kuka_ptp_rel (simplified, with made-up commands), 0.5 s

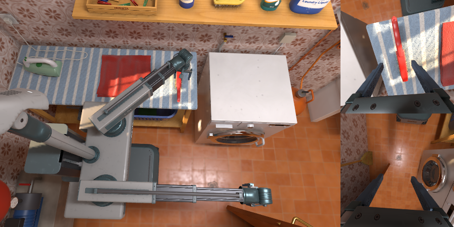R joints 0 153 189 0 -90 0, 794 -169 151, 0 0 -100, 0 100 0, 80. L joints 44 70 65 0 -90 40, 435 541 151, 0 -1 -100, -100 10 0, 80. Torso joints 741. Camera 348 -144 1400, 1 33 -95, 100 3 2

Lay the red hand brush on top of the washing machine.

L: PTP_REL {A1 2.95, A2 0.1, A3 0.1, A4 0.11, A5 0.24, A6 1.49}
